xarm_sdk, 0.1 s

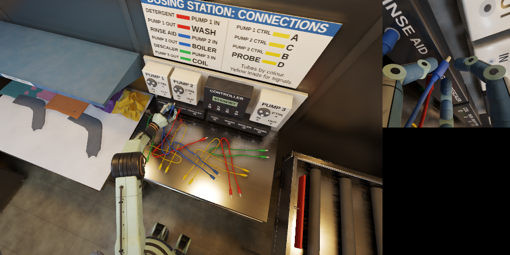R 731 227 1011, 98 -21 -4, -14 -77 62, 28, tips 0 -22 147, 19 11 147, -19 11 147. Base. Camera 199 -141 1909, 44 20 -88, 38 -93 -2
arm.set_servo_cartesian([731.3, 227.2, 1011.0, 93.9, -51.3, 75.0])
arm.set_gripper_position(166)
arm.move_thumb(0.0, -22.2, 147.0)
arm.move_index(18.5, 10.6, 147.1)
arm.move_middle(-19.2, 11.1, 146.6)
base.move(0.0, 0.0, 0.0)

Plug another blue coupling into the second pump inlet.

arm.set_servo_cartesian([734.6, 227.4, 1004.0, 92.9, -51.2, 75.7])
arm.set_gripper_position(167)
arm.move_index(18.6, 10.6, 147.1)
arm.move_middle(-19.0, 10.6, 146.6)
base.move(-0.1, 0.0, 0.0)
